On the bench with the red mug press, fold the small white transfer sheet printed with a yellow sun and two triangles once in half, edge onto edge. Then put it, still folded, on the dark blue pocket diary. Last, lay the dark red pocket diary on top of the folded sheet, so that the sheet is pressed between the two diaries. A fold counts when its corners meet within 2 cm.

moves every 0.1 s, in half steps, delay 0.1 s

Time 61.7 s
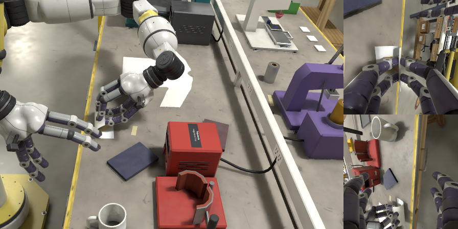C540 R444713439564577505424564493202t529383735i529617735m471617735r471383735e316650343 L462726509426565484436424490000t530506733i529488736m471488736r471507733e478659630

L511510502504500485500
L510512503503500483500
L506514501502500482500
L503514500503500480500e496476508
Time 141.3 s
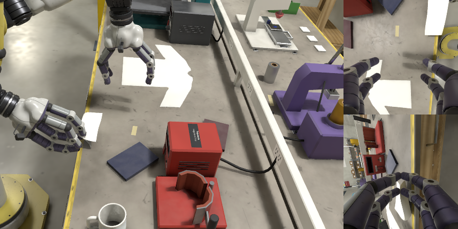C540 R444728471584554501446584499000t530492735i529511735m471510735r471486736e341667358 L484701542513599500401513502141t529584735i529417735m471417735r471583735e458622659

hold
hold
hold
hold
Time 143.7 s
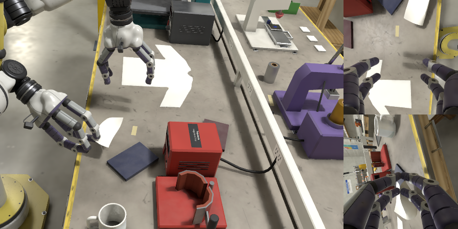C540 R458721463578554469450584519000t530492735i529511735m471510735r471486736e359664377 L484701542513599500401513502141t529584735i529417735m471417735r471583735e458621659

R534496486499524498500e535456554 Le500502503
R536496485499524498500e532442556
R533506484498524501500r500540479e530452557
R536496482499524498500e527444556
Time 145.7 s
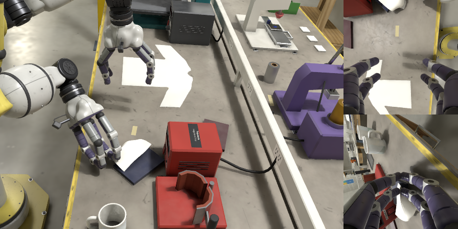C540 R474731454554565446453576545000t530492735i529511735m471510734r471486736e371655399 L484701542513599500401513502141t529584735i529417735m471417735r471583735e458622659

R497508502507500507500
R498504501505500504500
hold
hold
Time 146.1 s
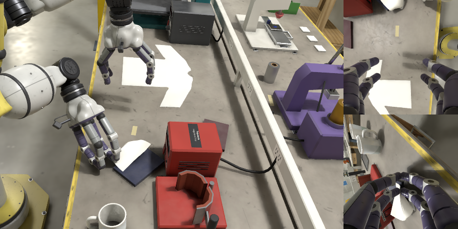C540 R473732455551569449451572549000t530492735i529511735m471510734r471486736e371657398 L484701542513599500401513502141t529584735i529417735m471417735r471583735e458622659

hold
hold
hold
hold
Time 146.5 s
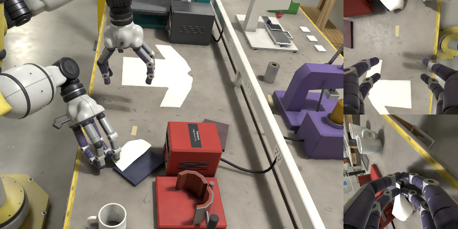C540 R473732455551569449451572549000t530492735i529511735m471510734r471486736e371657397 L484701542513599500401513502141t529584735i529417735m471417735r471583735e458622659

R499498498
hold
hold
hold
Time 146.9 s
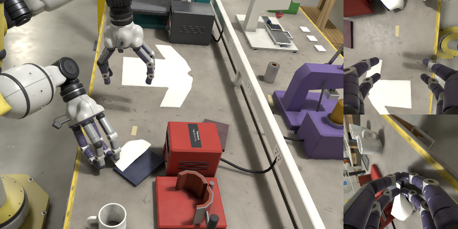C540 R473732455551569449451572549000t530492735i529511735m471510734r471486736e371657397 L484701542513599500401513502141t529584735i529417735m471417735r471583735e458622659

hold
hold
hold
hold
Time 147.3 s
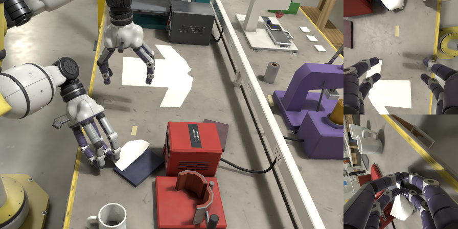C540 R473732455551569449451572549000t530492735i529511735m471510734r471486736e371657397 L484701542513599500401513502141t529584735i529417735m471417735r471583735e458622659

hold
hold
hold
hold
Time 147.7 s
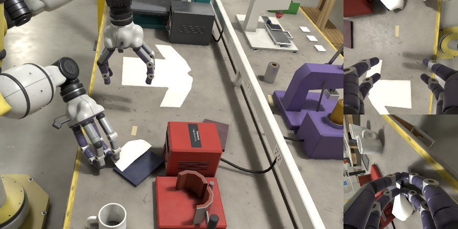C540 R473732455551569449451572549000t530492735i529511735m471510734r471486736e371657397 L484701542513599500401513502141t529584735i529417735m471417735r471583735e458622659

hold
hold
hold
hold
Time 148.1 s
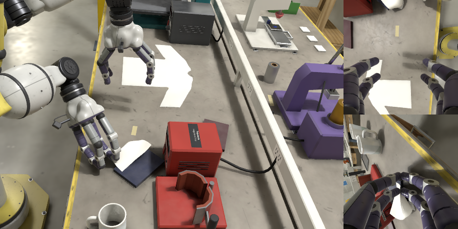C540 R473732455551569449451572549000t530492735i529511735m471510734r471486736e371657397 L484701542513599500401513502141t529584735i529417735m471417735r471583735e458622659

hold
hold
hold
hold
hold
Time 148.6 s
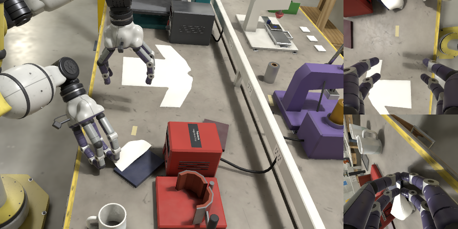C540 R473732455551569449451572549000t530492735i529511735m471510734r471486736e371657397 L484701542513599500401513502141t529584735i529417735m471417735r471583735e458622659

hold
hold
hold
hold
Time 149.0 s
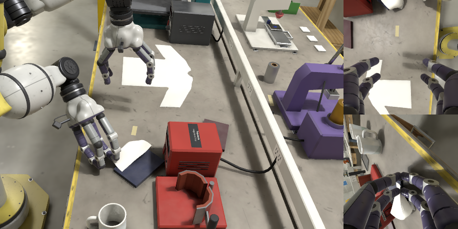C540 R473732455551569449451572549000t530492735i529511735m471510734r471486736e371657397 L484701542513599500401513502141t529584735i529417735m471417735r471583735e458622659

hold
hold
hold
hold
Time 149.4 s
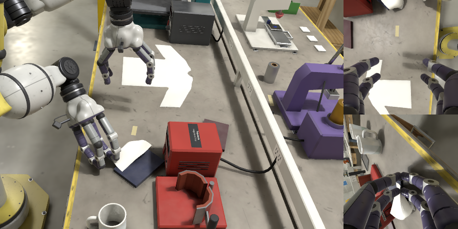C540 R473732455551569449451572549000t530492735i529511735m471510734r471486736e371657397 L484701542513599500401513502141t529584735i529417735m471417735r471583735e458622659

hold
hold
hold
hold
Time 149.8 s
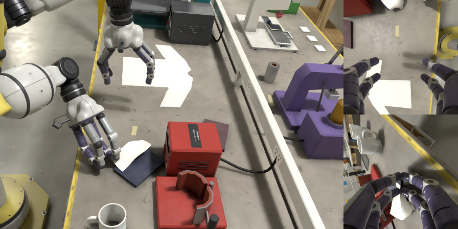C540 R473732455551569449451572549000t530492735i529511735m471510734r471486736e371657397 L484701542513599500401513502141t529584735i529417735m471417735r471583735e458622659

hold
hold
hold
hold
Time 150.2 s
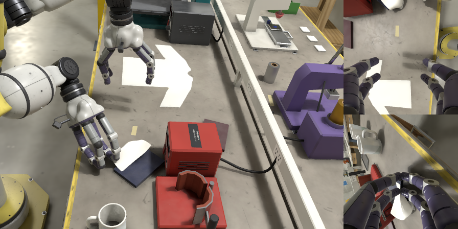C540 R473732455551569449451572549000t530492735i529511735m471510734r471486736e371657397 L484701542513599500401513502141t529584735i529417735m471417735r471583735e458622659

hold
hold
hold
hold
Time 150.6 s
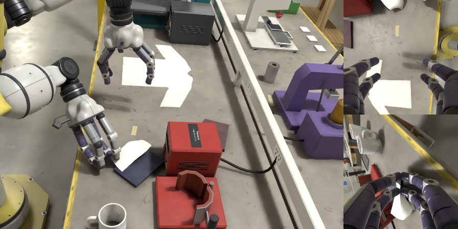C540 R473732455551569449451572549000t530492735i529511735m471510734r471486736e371657397 L484701542513599500401513502141t529584735i529417735m471417735r471583735e458622659

hold
hold
hold
hold
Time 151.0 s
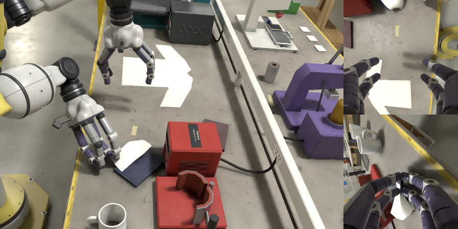C540 R473732455551569449451572549000t530492735i529511735m471510734r471486736e371657397 L484701542513599500401513502141t529584735i529417735m471417735r471583735e458622659

hold
hold
hold
hold
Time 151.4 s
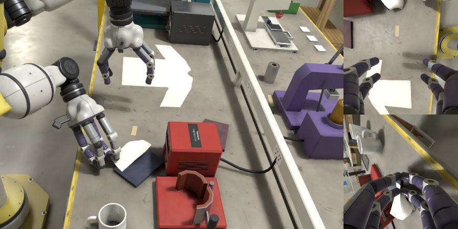C540 R473732455551569449451572549000t530492735i529511735m471510734r471486736e371657397 L484701542513599500401513502141t529584735i529417735m471417735r471583735e458622659

hold
hold
hold
hold
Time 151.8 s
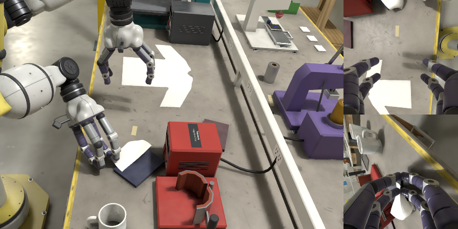C540 R473732455551569449451572549000t530492735i529511735m471510734r471486736e371657397 L484701542513599500401513502141t529584735i529417735m471417735r471583735e458622659

hold
hold
hold
hold
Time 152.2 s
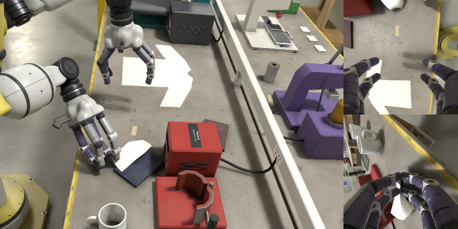C540 R473732455551569449451572549000t530492735i529511735m471510734r471486736e371657397 L484701542513599500401513502141t529584735i529417735m471417735r471583735e458622659

hold
hold
hold
hold
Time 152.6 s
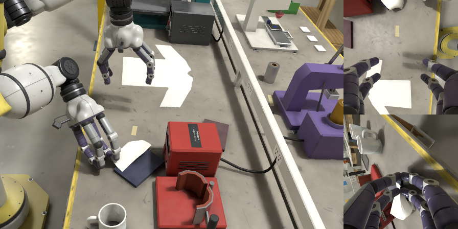C540 R473732455551569449451572549000t530492735i529511735m471510734r471486736e371657397 L484701542513599500401513502141t529584735i529417735m471417735r471583735e458622659

hold
hold
hold
hold
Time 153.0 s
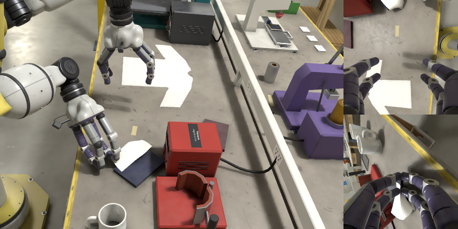C540 R473732455551569449451572549000t530492735i529511735m471510734r471486736e371657397 L484701542513599500401513502141t529584735i529417735m471417735r471583735e458622659

hold
hold
hold
hold
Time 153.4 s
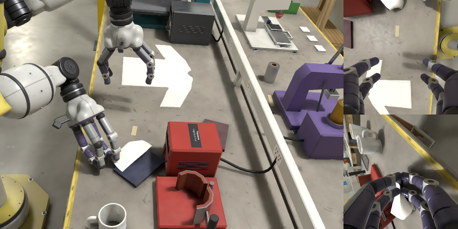C540 R473732455551569449451572549000t530492735i529511735m471510734r471486736e371657397 L484701542513599500401513502141t529584735i529417735m471417735r471583735e458622659

hold
hold
hold
hold
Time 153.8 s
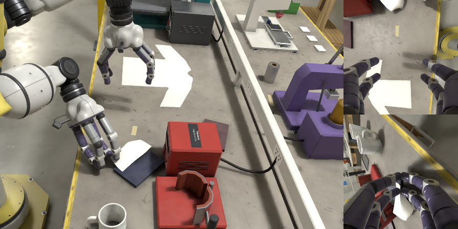C540 R473732455551569449451572549000t530492735i529511735m471510734r471486736e371657397 L484701542513599500401513502141t529584735i529417735m471417735r471583735e458622659

hold
hold
hold
hold
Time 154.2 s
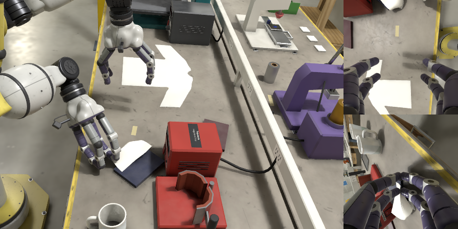C540 R473732455551569449451572549000t530492735i529511735m471510734r471486736e371657397 L484701542513599500401513502141t529584735i529417735m471417735r471583735e458622659

hold
hold
hold
hold
hold
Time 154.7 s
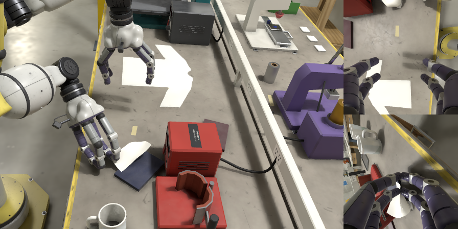C540 R473732455551569449451572549000t530492735i529511735m471510734r471486736e371657397 L484701542513599500401513502141t529584735i529417735m471417735r471583735e458622659

hold
hold
hold
hold
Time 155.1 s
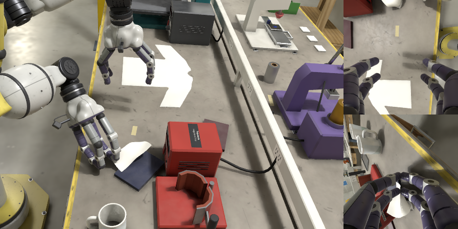C540 R473732455551569449451572549000t530492735i529511735m471510734r471486736e371657397 L484701542513599500401513502141t529584735i529417735m471417735r471583735e458622659

hold
hold
hold
hold
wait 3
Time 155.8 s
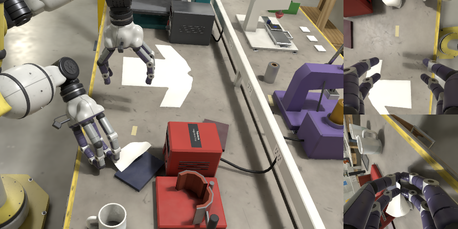C540 R473732455551569449451572549000t530492735i529511735m471510734r471486736e371657397 L484701542513599500401513502141t529584735i529417735m471417735r471583735e458622659

hold
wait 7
R498494504497500500500
R493486507495500496500
R486478512491500491500
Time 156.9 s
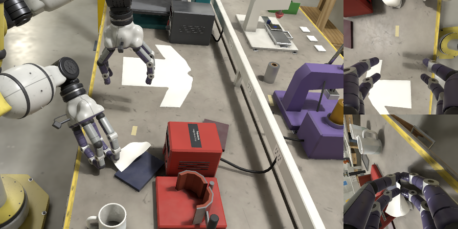C540 R473731455552569449451573548000t530492735i529511735m471510734r471486736e371656398 L484701542513599500401513502141t529584735i529417735m471417735r471583735e458622659

R483474514490500490500
R481478518490500492500e507476520
R478484521491500494500e507458527
R474488523493500493500e507448534
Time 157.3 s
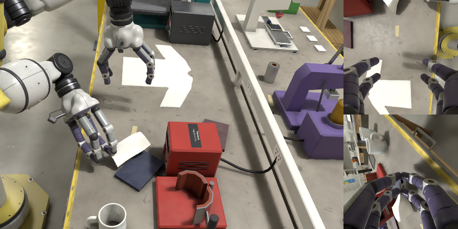C540 R470726458556562445455578543000t530492735i529511735m471510734r471486736e372652400 L484701542513599500401513502141t529584735i529417735m471417735r471583735e458622659

R474492526493502493500e507458534
R472494527494502495500e508460539
R473498524493502497500e506456540
R471502525
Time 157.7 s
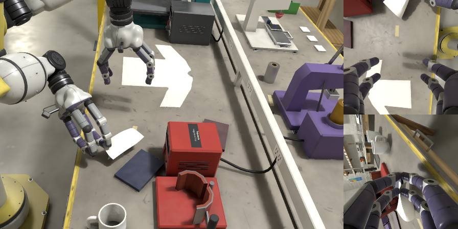C540 R465724463560555442461583539000t530492735i529511735m471510734r471486736e373643407 L484701542513599500401513502141t529584735i529417735m471417735r471583735e458622659

R473508524
R474512523e506500515
R474512523
R472510527e504482527
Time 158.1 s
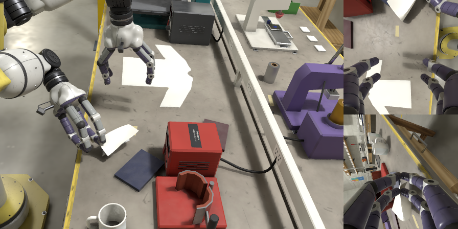C540 R459725468560554441461584538000t530492735i529511735m471510734r471486736e374640412 L484701542513599500401513502141t529584735i529417735m471417735r471583735e458622659

R474510526501500502500e501466533
R476512524502500503500
R474512523505502507500
R475514520509502509500
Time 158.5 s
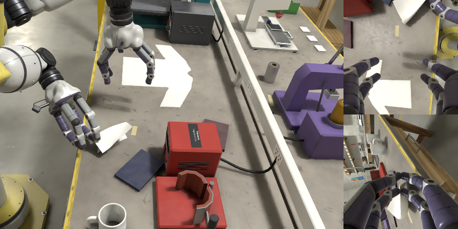C540 R453727473560554441461584538000t530492735i529511735m471510734r471486736e375636417 L484701542513599500401513502141t529584735i529417735m471417735r471583735e458622659

R476512522509500509500e502504499
R476514522509500509500
R478514521509500509500
R483514517510500510500
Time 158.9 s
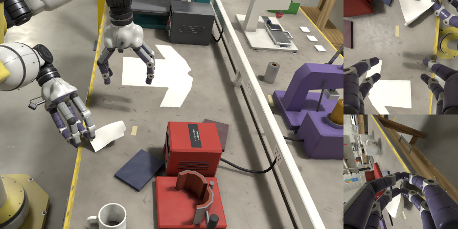C540 R447731478556561445456579543000t530492735i529511735m471510734r471486736e375638417 L484700542513599500401513502141t529584735i529417735m471417735r471583735e458621659

R486510515511500512500
R488506511510500510500
R491504509506500505500
R495504503502500503500
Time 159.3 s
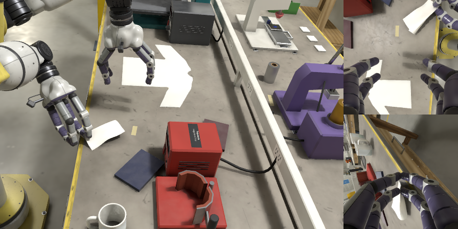C540 R444733481552569449451573548000t530492735i529511735m471510734r471486736e375640415 L484701542513599500401513502141t529584735i529417735m471417735r471583735e458622659

hold
hold
hold
hold
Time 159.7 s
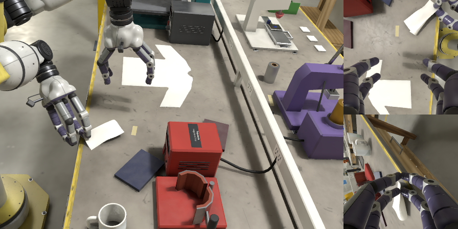C540 R443734482551569449450572548000t530492735i529511735m471510734r471486736e375640415 L484701542513599500401513502141t529584735i529417735m471417735r471583735e458622659

hold
hold
hold
hold
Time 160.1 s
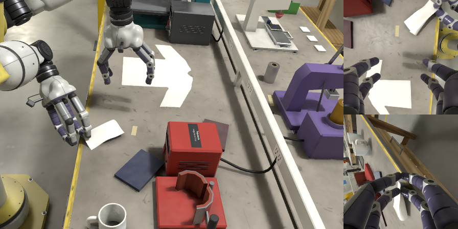C540 R443733482551569449450572548000t530492735i529511735m471510734r471486736e375640415 L484701542513599500401513502141t529584735i529417735m471417735r471583735e458622659

hold
hold
hold
hold
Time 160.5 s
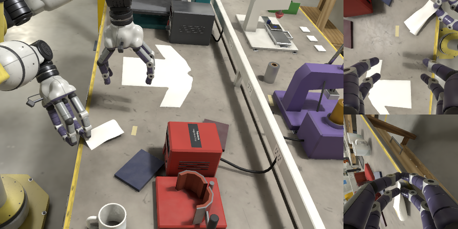C540 R443733482551569449450572548000t530492735i529511735m471510734r471486736e375640415 L484701542513599500401513502141t529584735i529417735m471417735r471583735e458622659

hold
hold
hold
hold
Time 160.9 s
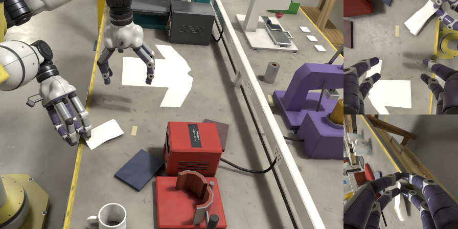C540 R443733482551569449450572548000t530492735i529511735m471510734r471486736e375640415 L484701542513599500401513502141t529584735i529417735m471417735r471583735e458622659

hold
hold
hold
hold
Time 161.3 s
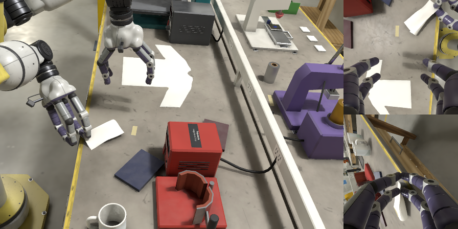C540 R443733482551569449450572548000t530492735i529511735m471510734r471486736e375640415 L484701542513599500401513502141t529584735i529417735m471417735r471583735e458622659

hold
hold
hold
hold
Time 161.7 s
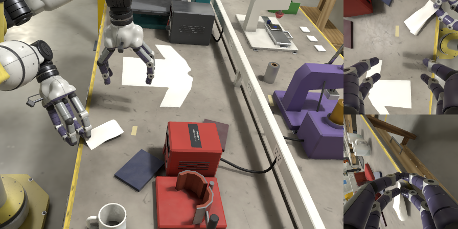C540 R443733482551569449450572548000t530492735i529511735m471510734r471486736e375640415 L484701542513599500401513502141t529584735i529417735m471417735r471583735e458622659

hold
hold
hold
hold
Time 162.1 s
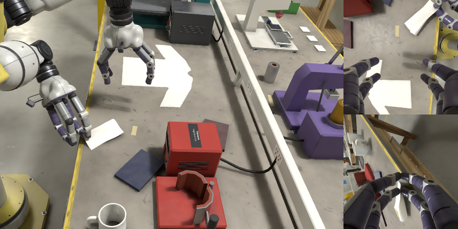C540 R443733482551569449450572548000t530492735i529511735m471510734r471486736e375640415 L484701542513599500401513502141t529584735i529417735m471417735r471583735e458622659

hold
hold
hold
hold
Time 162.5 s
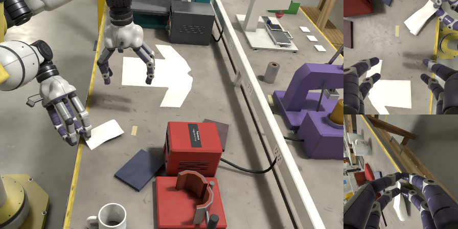C540 R443734482551569449450572548000t530492735i529511735m471510734r471486736e375640415 L484701542513599500401513502141t529584735i529417735m471417735r471583735e458622659

hold
hold
hold
hold
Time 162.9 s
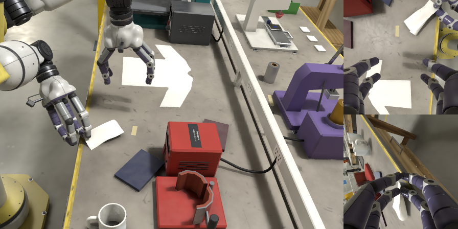C540 R443733482551569449450572548000t530492735i529511735m471510734r471486736e375640415 L484701542513599500401513502141t529584735i529417735m471417735r471583735e458622659

hold
hold
hold
hold
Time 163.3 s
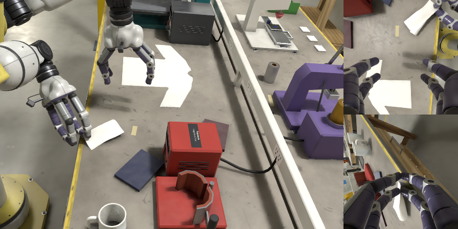C540 R443734482551569449450572548000t530492735i529511735m471510734r471486736e375640415 L484701542513599500401513502141t529584735i529417735m471417735r471583735e458622659

hold
hold
hold
hold
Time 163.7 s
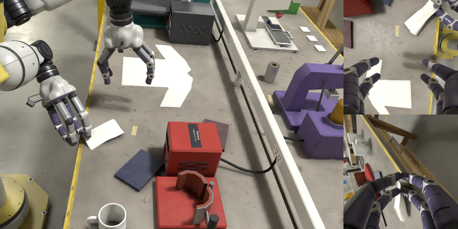C540 R443733482551569449450572548000t530492735i529511735m471510734r471486736e375640415 L484701542513599500401513502141t529584735i529417735m471417735r471583735e458622659

hold
hold
hold
hold
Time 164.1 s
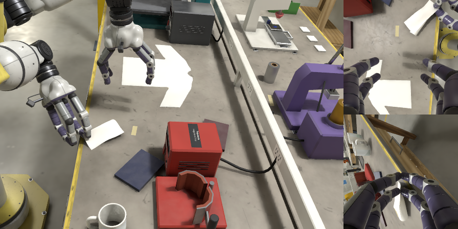C540 R443733482551569449450572548000t530492735i529511735m471510734r471486736e375640415 L484701542513599500401513502141t529584735i529417735m471417735r471583735e458622659

hold
hold
hold
hold
